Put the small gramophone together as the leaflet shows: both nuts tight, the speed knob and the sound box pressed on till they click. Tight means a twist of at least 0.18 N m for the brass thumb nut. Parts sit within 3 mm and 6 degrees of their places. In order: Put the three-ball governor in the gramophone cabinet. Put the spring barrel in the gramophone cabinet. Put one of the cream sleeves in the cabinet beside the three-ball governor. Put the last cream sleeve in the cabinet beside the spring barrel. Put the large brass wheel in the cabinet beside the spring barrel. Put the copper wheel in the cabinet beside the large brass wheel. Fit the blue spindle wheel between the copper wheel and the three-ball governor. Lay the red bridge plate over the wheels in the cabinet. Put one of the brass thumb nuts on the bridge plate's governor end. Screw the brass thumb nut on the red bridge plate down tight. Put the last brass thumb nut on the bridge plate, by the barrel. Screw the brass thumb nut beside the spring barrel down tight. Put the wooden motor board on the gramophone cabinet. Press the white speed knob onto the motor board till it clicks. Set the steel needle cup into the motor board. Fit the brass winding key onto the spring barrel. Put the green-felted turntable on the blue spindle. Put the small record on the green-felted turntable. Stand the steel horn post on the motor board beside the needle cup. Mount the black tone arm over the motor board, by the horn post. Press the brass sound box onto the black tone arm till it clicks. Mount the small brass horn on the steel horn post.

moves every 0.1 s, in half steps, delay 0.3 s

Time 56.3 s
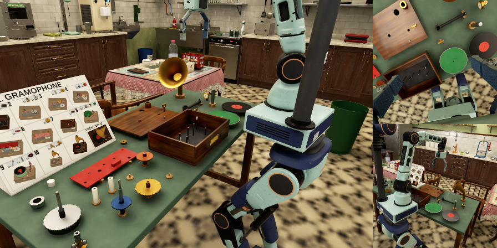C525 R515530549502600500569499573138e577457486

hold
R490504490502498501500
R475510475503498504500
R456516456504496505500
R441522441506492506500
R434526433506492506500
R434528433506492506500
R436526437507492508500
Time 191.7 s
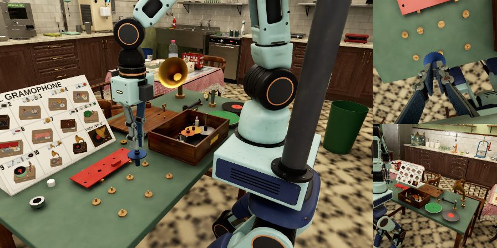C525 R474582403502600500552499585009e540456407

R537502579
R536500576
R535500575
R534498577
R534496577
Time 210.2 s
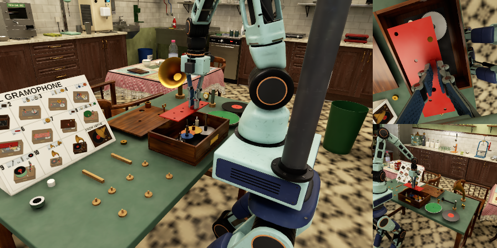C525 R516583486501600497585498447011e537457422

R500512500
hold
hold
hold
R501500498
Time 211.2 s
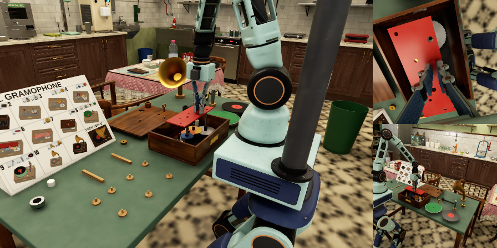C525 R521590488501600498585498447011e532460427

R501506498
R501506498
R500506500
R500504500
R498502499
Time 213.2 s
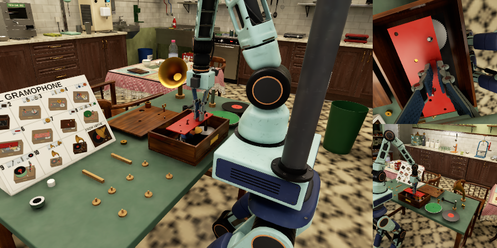C525 R521598488501600498585498447011e527462431

R500506500
R500506500
R500504500
R499504502
R500506500
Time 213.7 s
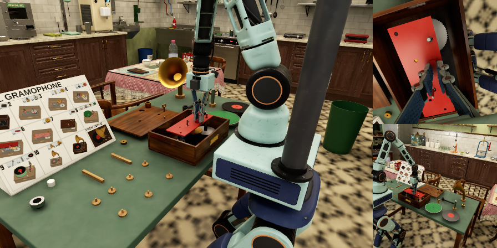C525 R521600488501600498585498447011e526463432

R500506500
R500504500
R500502500
hold
R500500500
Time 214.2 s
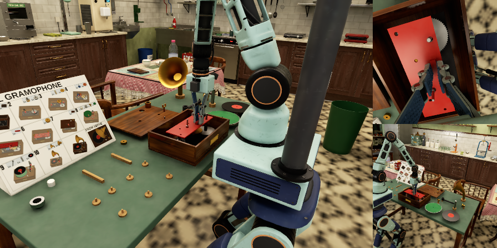C525 R521601488501600498585498447011e525464433

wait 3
R500500500499498502500
hold
R500500500
R500502500
hold
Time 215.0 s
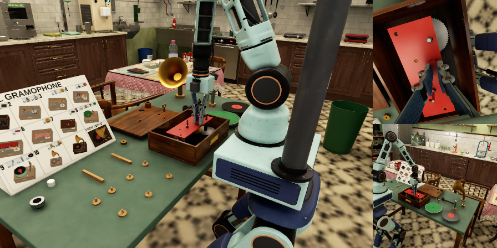C525 R521602488501600498585498447011e524464434

R500502500
R500502500
R500504500
hold
R501502498
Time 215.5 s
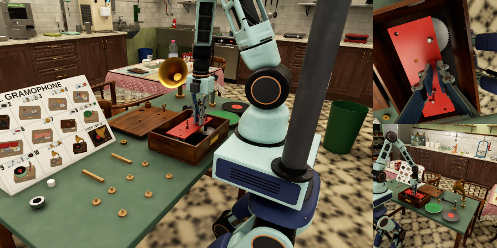C525 R521603488501600497585498448011e524465435

R501502498
R498502499
R498502499
R500502500
R501502498
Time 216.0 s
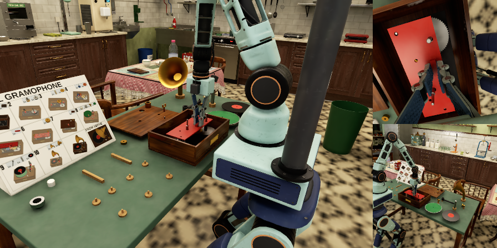C525 R521604488500600497585498448011e524465435

R501502498
R500504500
R500504500
R500502500
R500502500
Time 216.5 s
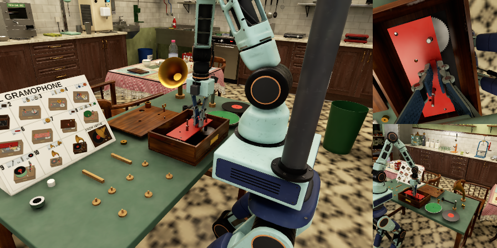C525 R521605488501600498585498447011e523465436

hold
hold
R500502500
hold
R500502500
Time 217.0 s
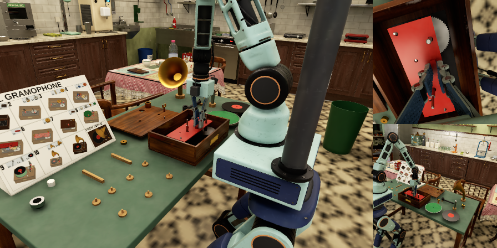C525 R521606488501600497585498448011e523466437

hold
R500502500
hold
R501502498
hold
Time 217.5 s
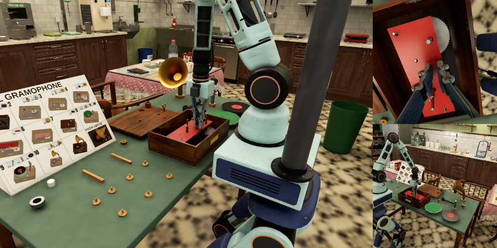C525 R521607488501600497585498448011e522466437

R498500499
R498500499
R498502499
hold
R501500498
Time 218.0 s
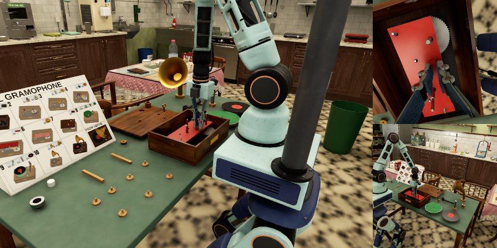C525 R521607488501600498585498447011e522467438

R501502498
hold
R500502500
hold
hold
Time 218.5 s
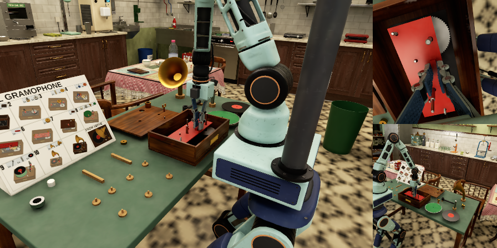C525 R521608488500600498585498448011e522467438

R500498500500500500500
hold
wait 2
R500500500500500500517
hold
hold
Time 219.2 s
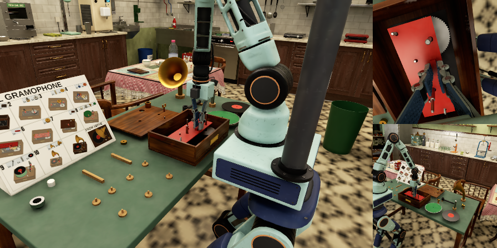C525 R521608488500600498585499447011e522467438

hold
hold
hold
R500480500500500500514
R498456499
R497430501
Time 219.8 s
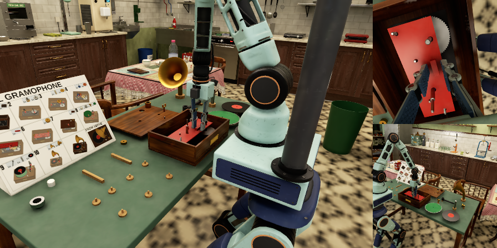C525 R521608488500600498585499447029e522467438

R495416502
R480428499
R460452494
R434480492
R414500488
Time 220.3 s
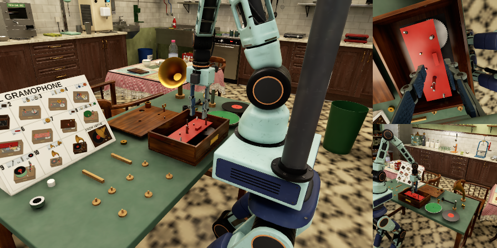C525 R520592488500600498585499447043e530461429

R407510487
R409510488499500502500
R408510489
R408510489
R405510490
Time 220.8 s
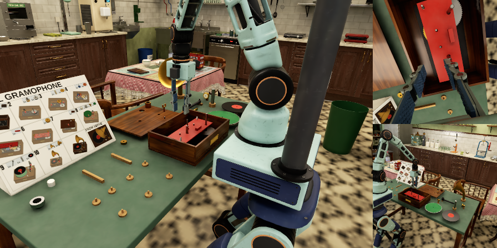C525 R499589486501600498585498448043e525462424

R407508491
R407506491
R405504490
R409506492
R410514490
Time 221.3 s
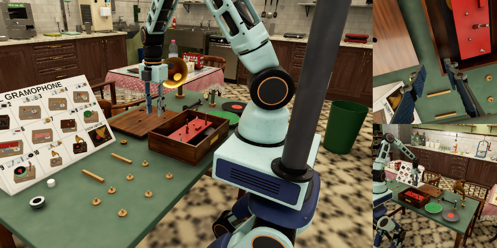C525 R473591483501600498585498447043e511469423

R422530493
R438548497
R454566501
R470582502e458552511
R481592501
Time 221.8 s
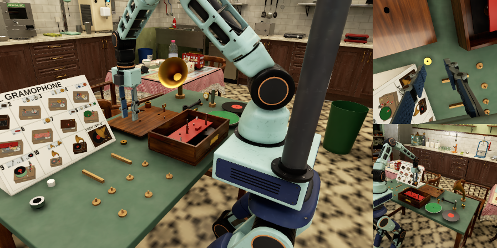C525 R450596481501600498585498448043e498480423

R489590499
R497566501
R502542501
R502516501
hold
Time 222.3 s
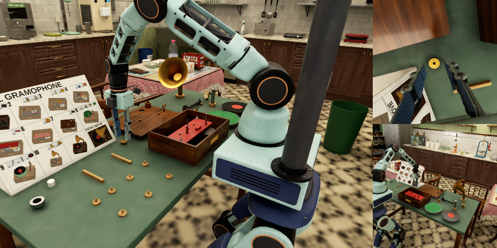C525 R443619481501600497585498447043e487494427

R500500500
hold
hold
R500502500
R501504503500500500496
R501506503
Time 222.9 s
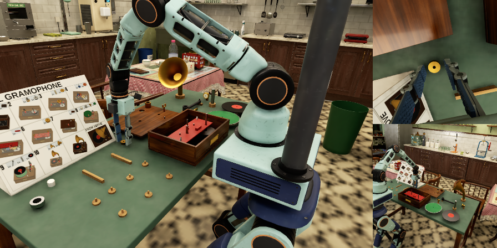C525 R443623481500600498585499447043e485497428

R499506502
hold
hold
R500500500500500500496
hold
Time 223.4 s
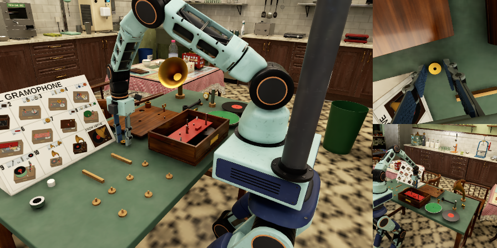C525 R443624481500600498585499447039e485498428

R500500500500500500487
hold
hold
R500500500500500500496
hold
